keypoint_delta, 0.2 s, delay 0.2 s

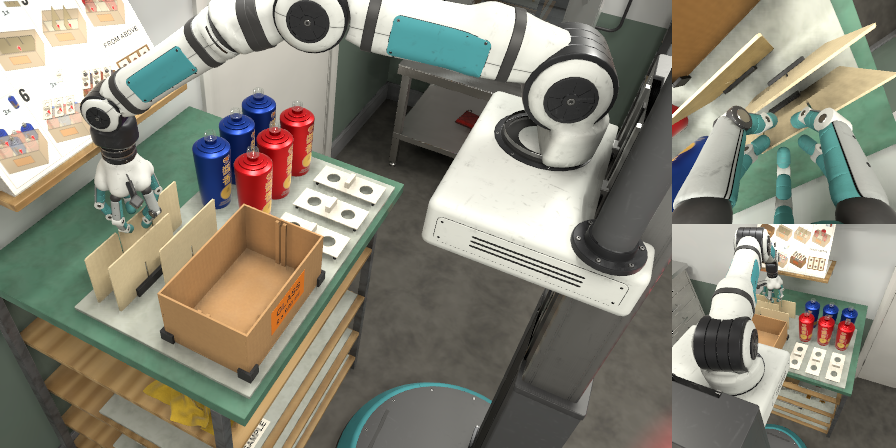R -339 827 858, 0 100 0, -89 0 45, 37, tips 0 -27 147, 25 -8 147, 16 21 147, -16 22 147, -25 -8 147. Base. Camera 967, 4 69 72, 100 -6 0

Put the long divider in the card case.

R500507500484500508514499492t500508500i491503500m494492500r506493500l509503500 B500500500
